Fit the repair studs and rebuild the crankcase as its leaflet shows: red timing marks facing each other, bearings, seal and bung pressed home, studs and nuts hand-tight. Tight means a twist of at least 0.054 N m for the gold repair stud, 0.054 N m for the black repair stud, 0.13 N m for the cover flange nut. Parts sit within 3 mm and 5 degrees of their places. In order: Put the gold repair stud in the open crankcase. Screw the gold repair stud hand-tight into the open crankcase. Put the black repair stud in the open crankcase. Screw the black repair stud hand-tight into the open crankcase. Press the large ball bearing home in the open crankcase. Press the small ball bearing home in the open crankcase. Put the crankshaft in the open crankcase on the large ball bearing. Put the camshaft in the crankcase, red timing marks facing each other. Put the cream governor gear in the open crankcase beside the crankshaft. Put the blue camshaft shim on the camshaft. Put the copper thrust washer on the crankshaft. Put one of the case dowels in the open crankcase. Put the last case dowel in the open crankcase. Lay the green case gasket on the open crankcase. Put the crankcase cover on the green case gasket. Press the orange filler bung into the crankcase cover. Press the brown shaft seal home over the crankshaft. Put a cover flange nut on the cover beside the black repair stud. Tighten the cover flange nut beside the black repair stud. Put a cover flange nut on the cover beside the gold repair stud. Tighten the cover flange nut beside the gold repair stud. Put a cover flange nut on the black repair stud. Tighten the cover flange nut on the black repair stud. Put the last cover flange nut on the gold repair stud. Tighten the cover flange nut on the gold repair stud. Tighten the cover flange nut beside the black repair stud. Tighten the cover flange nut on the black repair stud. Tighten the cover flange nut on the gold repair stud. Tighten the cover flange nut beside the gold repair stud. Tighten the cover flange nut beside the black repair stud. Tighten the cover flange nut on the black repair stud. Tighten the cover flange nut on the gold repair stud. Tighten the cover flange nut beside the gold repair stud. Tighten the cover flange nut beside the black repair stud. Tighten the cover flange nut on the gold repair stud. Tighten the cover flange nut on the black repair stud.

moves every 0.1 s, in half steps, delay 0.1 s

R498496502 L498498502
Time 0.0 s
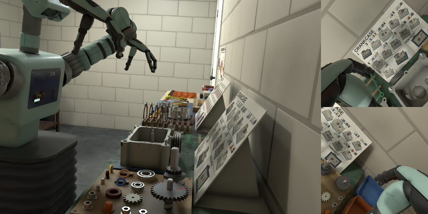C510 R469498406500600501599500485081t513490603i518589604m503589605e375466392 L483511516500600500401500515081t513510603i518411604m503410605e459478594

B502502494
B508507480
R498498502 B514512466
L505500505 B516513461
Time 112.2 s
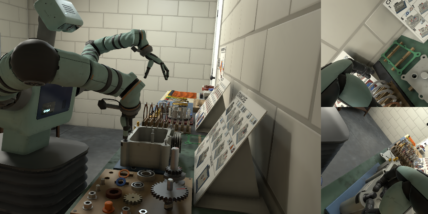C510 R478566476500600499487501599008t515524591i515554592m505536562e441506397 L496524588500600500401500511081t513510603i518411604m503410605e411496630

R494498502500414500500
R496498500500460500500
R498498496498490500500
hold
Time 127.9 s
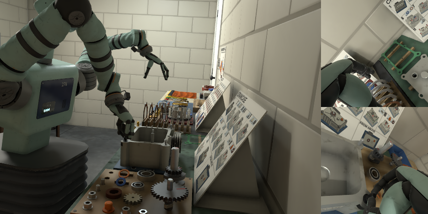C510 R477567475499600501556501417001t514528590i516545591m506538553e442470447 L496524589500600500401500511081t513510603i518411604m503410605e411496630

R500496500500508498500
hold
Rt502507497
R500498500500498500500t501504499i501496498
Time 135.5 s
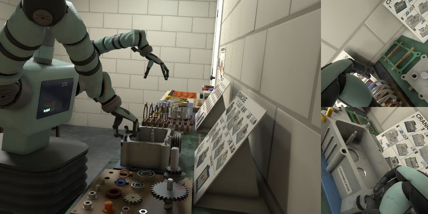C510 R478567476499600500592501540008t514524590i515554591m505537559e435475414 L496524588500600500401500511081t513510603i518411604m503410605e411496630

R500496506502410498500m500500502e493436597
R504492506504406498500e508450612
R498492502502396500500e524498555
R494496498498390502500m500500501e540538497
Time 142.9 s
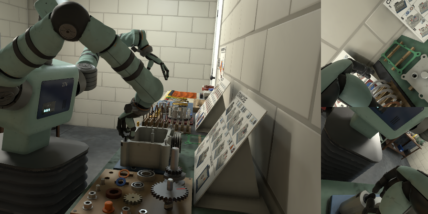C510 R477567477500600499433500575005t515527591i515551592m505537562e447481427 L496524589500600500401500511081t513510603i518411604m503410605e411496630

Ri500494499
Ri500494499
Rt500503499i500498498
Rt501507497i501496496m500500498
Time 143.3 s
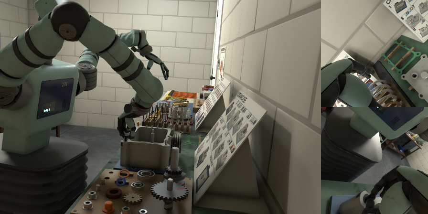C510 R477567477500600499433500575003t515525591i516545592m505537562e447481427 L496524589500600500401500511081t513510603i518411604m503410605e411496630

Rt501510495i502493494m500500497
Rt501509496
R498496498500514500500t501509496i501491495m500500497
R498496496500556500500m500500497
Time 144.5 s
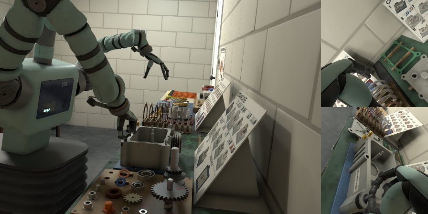C510 R478567476499600501567500574000t514528590i519544592m505537554e433467422 L496524589500600500401500511081t513510603i518411604m503410605e411496630

R496498498500612498500e522506533
R494498498498612500500e533514542
R494498498498612502500e529502576
R494498498498610500500
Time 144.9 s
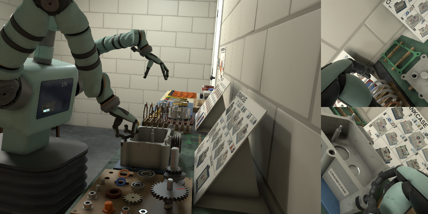C510 R478567475500600501600500497001t513528590i519544592m505538553e436467431 L496524589500600500401500511081t513510603i518411604m503410605e411496630

R494498500498610500500
R494498502498612500500t506510495i499491494
R494498502498600498500
R496496502500556498500
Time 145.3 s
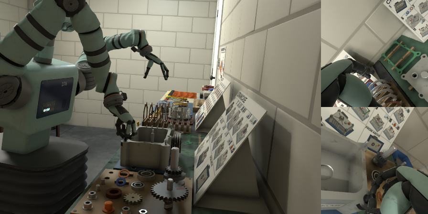C510 R477567475500600501564501423001t512528590i518545592m505538553e437465455 L496524589500600500401500511081t513510603i518411604m503410605e411496630

Rt506509496i501492495
R498496500500502500500
hold
Rt504506497i501495497
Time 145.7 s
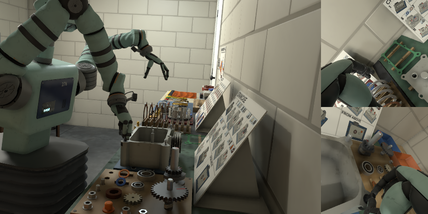C510 R477567475501600501543500410001t513528590i516545592m505538553e437465461 L496524588500600500401500511081t513510603i518411604m503410605e411496630

Rt500501499i500499499
Rt500499500i500501500
Rt500498500i500502500
Rt501498500i500502500
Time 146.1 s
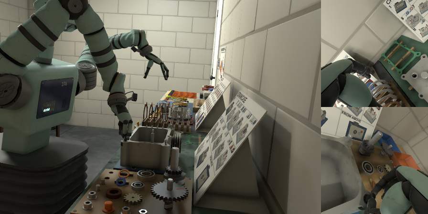C510 R477567475501600500543500410003t513527590i516546592m505538553e437465461 L496524589500600500401500511081t513510603i518411604m503410605e411496630

R498498500t500497500i500502500
Rt500495500i499507499m500499502
Rt501498500m500499505
Rt501501500i499505500m500498506
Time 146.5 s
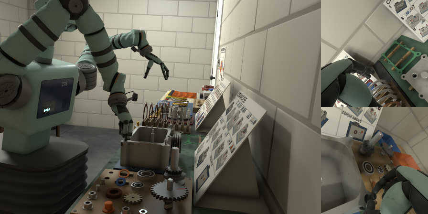C510 R477567475501600500543500410009t513523590i515551591m505537554e437465461 L496524589500600500401500511081t513510603i518411604m503410605e411496630

Rm500499506
R498498498500486500500t501502500m500500505e505502486
R500498498500444500500
R502498498500406500500
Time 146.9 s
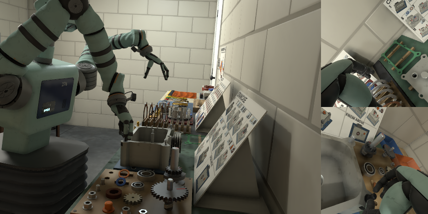C510 R477567475501600500552500415008t514525590i515554592m505536561e437465460 L496524589500600500401500511081t513510603i518411604m503410605e411496630

R500500498500390500500e510508389
R498500500502386500500
R500498500502388500500
R500498500502388500500e491542366
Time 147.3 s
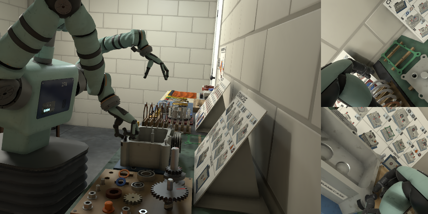C510 R478568476499600500598501481008t515525590i515554592m505536562e438467437 L496524589500600500401500511081t513510603i518411604m503410605e411496630

R500498502502388500500
R498498502502388500500
R496498502502386500500
R498496502502400500500
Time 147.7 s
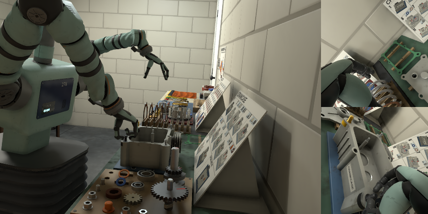C510 R478568476499600499579502562008t515525590i515554592m505536562e435474415 L496524588500600500401500511081t513510603i518411604m503410605e411496630

R500492502502444498500
R500494500502484500500
hold
hold
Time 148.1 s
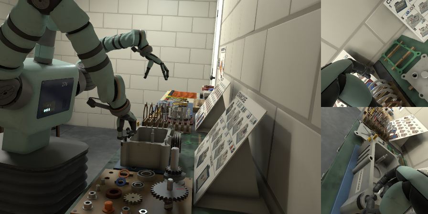C510 R478568477499600500552500585008t515525590i515554592m505536562e434467425 L496524589500600500401500511081t513510603i518411604m503410605e411496630

hold
Ri500499500
Rt500504500i501495500
hold
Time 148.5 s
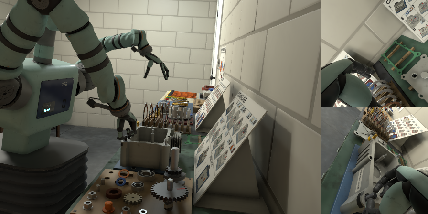C510 R478568476499600500552500585008t515525590i515554592m505536562e434467425 L496524589500600500401500511081t513510603i518411604m503410605e411496630

Ri501495500
Rt500498500i500495500
Ri500495500
Ri500495500
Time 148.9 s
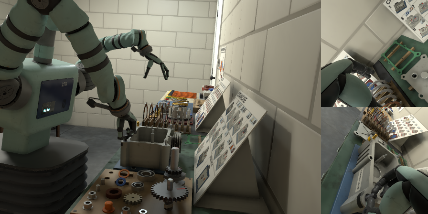C510 R478568476499600500552500585003t515526591i515548592m505536562e433467425 L496524589500600500401500511081t513510603i518411604m503410605e411496630

Rt500501499i500498499
Rt501511495i502491493m500500499
Rt502519490i504484487m500500497
Rt503522487i505481484
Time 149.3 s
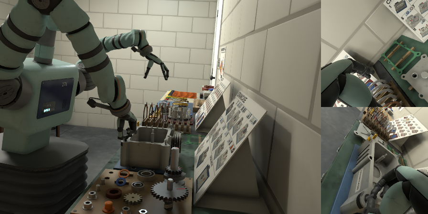C510 R478568476499600500552500585001t515527590i516545591m505536562e434467425 L496524589500600500401500511081t513510603i518411604m503410605e411496630

R496496498500522500500i504481484m500500497
R496498498500552500500t503523486i505479483m500500497e501540430
R496498496500568500500
R496498496500572500500m500500497
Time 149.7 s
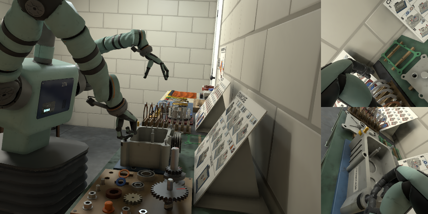C510 R478568476499600500572501569000t513528590i516545592m505537558e433471417 L496524589500600500401500511081t513510603i518411604m503410605e411496630

R498498496500574500500t506522485i505479482e518514505
R498498496500572498500
R496498496500550498500m500500498
R496498498500522500500
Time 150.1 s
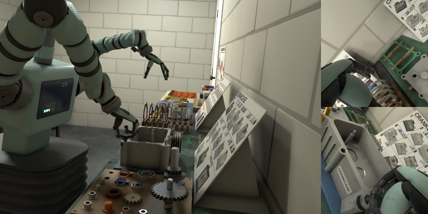C510 R478568476500600500597500524000t511528591i516545592m506537555e437475416 L496524589500600500401500511081t513510603i518411604m503410605e411496630

hold
Rt508522484m500501499
Rt508521486i504481484m500501499
Rt504510495i502490494
Rt500499500i500499500m500499501
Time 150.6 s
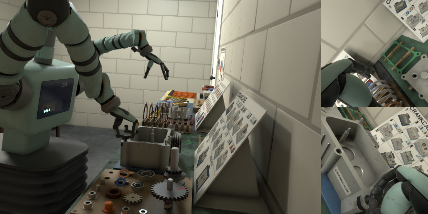C510 R478567476500600500598500519000t510528591i516545592m506538553e437474418 L496524589500600500401500511081t513510603i518411604m503410605e411496630

Ri500501500m500499501
Rt500498500i500502500
Rt501498500i500503500
R498498498t501496500i500504500
Rt502495500i499509499m500500504
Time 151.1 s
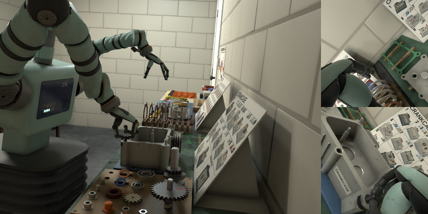C510 R478568476500600500598500518003t510526591i516548592m506537554e437474418 L496524589500600500401500511081t513510603i518411604m503410605e411496630

Rt503498500i499507499m500500505
Rt503501500i499504499m500500505
R498498498502498500500m500500505
R498498500502466500500
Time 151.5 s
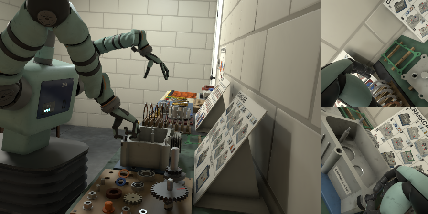C510 R478568476500600500598500519009t513524591i515555591m506536559e437474418 L496524589500600500401500511081t513510603i518411604m503410605e411496630

R496498502500422500500t501501500e483512459
R496500500500402500500
R498498502502402500500
R500494502502422500500
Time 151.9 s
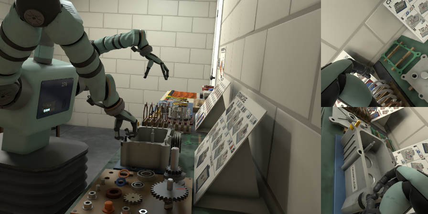C510 R477568476499600500572501569008t514525591i515554591m506536562e434475413 L496524588500600500401500511081t513510603i518411604m503410605e411496630

R500492502500460498500e497462568
hold
R498498496
hold
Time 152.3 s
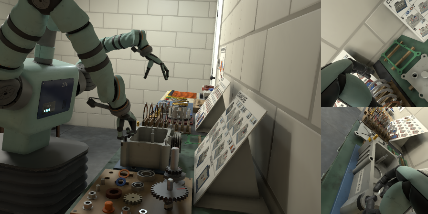C510 R478568477500600500552501586008t514525591i515554591m506536562e433467425 L496524589500600500401500511081t513510603i518411604m503410605e411496630

hold
R498498498
hold
hold
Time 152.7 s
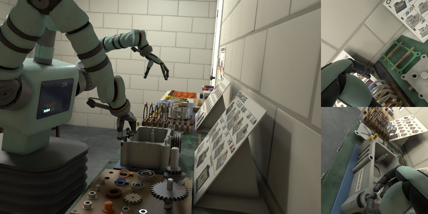C510 R478568476499600500552501585008t514525591i515554591m506536562e433467425 L496524589500600500401500511081t513510603i518411604m503410605e411496630

R498498496
hold
hold
hold
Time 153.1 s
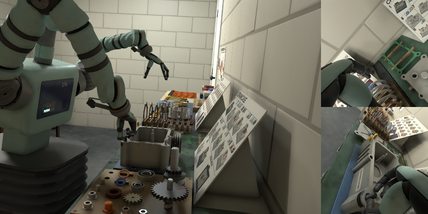C510 R478568476499600500552500585008t514525591i515554591m506536562e433467425 L496524589500600500401500511081t513510603i518411604m503410605e411496630

Rt500501500i500498500
Rt500504500i500495500
hold
Ri500495500
Rt500497500i501495500
Ri501495500
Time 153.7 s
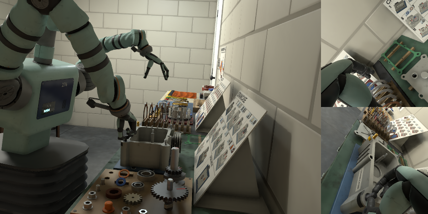C510 R478568476499600500552501585003t514528591i515550592m506536562e433467425 L496524589500600500401500511081t513510603i518411604m503410605e411496630

Ri501495500
Rt501508496i501494496
Rt502518491i503487490m500500498
Rt503524485i504482483m500500497
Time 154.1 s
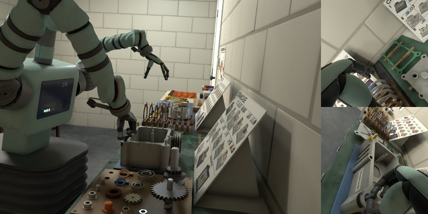C510 R478568476499600500552501585003t515526590i516546592m506536562e433467425 L496524589500600500401500511081t513510603i518411604m503410605e411496630

R498496498502504500500t503521487i505482484
R498498500502528500500t503519489i504482486m500500497
R498498500500556502500t502515492i503485490m500500497
R498498498500570502500t503513494i503488492e513562427
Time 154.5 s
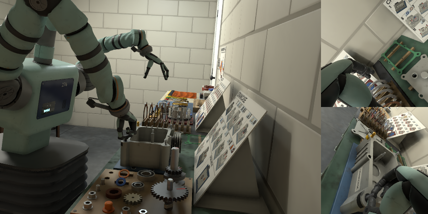C510 R478568476500600500560500580000t514529590i516546591m506536559e433469420 L496524589500600500401500511081t513510603i518411604m503410605e411496630

R498498500500574500500t504515492i503486490m500500497
R498496500502574498500t505517490i504484488
R496496500502570498500t505519488i504483486m500500498
R496496502500544500500t506521486i505481485m500500498
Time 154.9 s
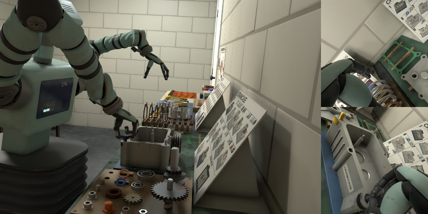C510 R478568476499600501593500538000t512529590i516545591m506536555e436478412 L496524588500600500401500511081t513510603i518411604m503410605e411496630

R496496502500516500500t507522485i505481484m500501498
hold
hold
Rt507519488i504484487
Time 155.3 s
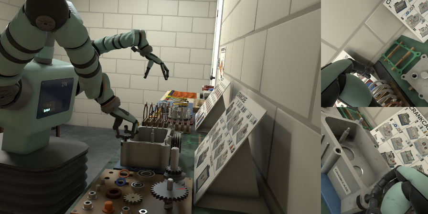C510 R478568476499600501598500518000t511529590i516545592m506537553e438476415 L496524589500600500401500511081t513510603i518411604m503410605e411496630

Rt503508496i502493496
Rt500499500i500501500
Rt500498500
R498498502t500497500i498502500
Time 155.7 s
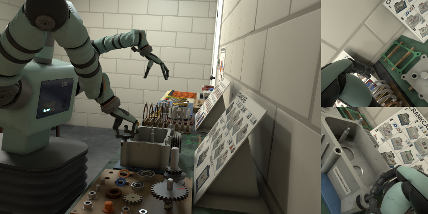C510 R478568476499600502598500518000t511529590i517546592m506537553e438476415 L496524588500600500401500511081t513510603i518411604m503410605e411496630

Rt500497500i499502500
Rt500496500i499504500
hold
Rt501499500i499504500m500499502
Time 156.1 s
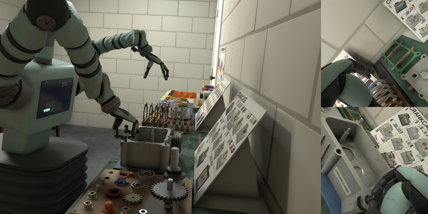C510 R478568476499600501598500519007t510524590i515550592m506537553e438476416 L496524589500600500401500511081t513510603i518411604m503410605e411496630

R496490498t503502500m500499505e495490508
R496482498e488484507
R496480500t503502500m500500505
R496484498t502502500m500500505
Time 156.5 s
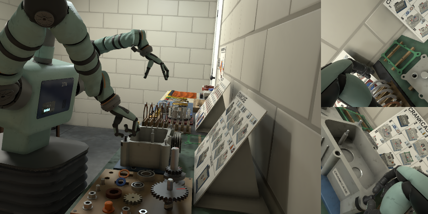C510 R478565476499600501598500519006t513525591i515552592m506536558e436474416 L496524589500600500401500511081t513510603i518411604m503410605e411496630

R498490498
hold
hold
hold
hold
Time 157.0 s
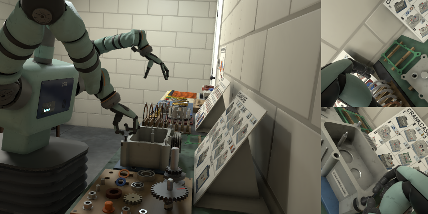C510 R478564476499600501598500519005t514527591i515552592m506536562e435473416 L496524589500600500401500511081t513510603i518411604m503410605e411496630

hold
R496498496
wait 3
Rt500499501i500501501m499500501
Rt501494507i499507508m499501509
Rt500482513i500519513m498508526
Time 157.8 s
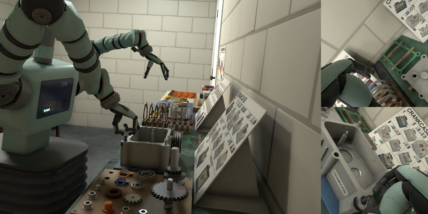C510 R477564476499600501598500519005t514527591i515552592m506536562e435473416 L496524589500600500401500511081t513510603i518411604m503410605e411496630

Rt499470512i502530511m498531539
Rt499471507i505528505m500549534
Rt499478500i505516500m501541518
Ri504508498m502526503
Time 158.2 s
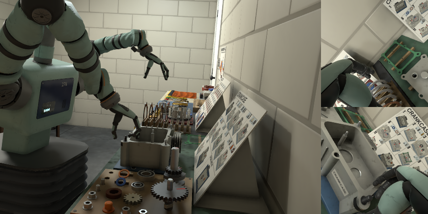C510 R477564476499600501598500519058t514500605i516581606m503561601e435473416 L496524589500600500401500511081t513510603i518411604m503410605e411496630

Rt499495499i502503499m501512500
Rm501507500
hold
hold
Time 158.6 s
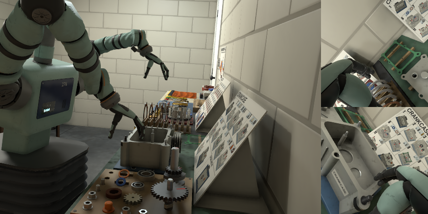C510 R477564476499600501598500519081t513489603i520589604m505588605e435473416 L496524589500600500401500511081t513510603i518411604m503410605e411496630

hold
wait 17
R501488492500498500500t500505501i500497501m500499500
R509480481500492500500t500510501i500491501m500493500
R523486458500480500500t500509501m500489500
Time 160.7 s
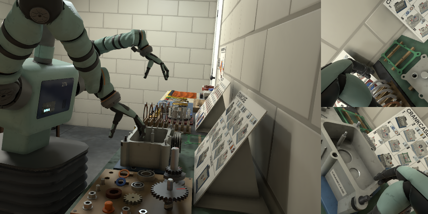C510 R478563475499600501598500520081t513492604i520588604m505589605e434473415 L496524589500600500401500511081t513510603i518411604m503410605e411496630

R540494435500468500500t500506500i500493500m500495500
R549496422500462500500t500503500m500495500e470528438
R551498418500458500500t500507501i500496501e474542436
R549508423500460498500t500501500i500499500e486562437
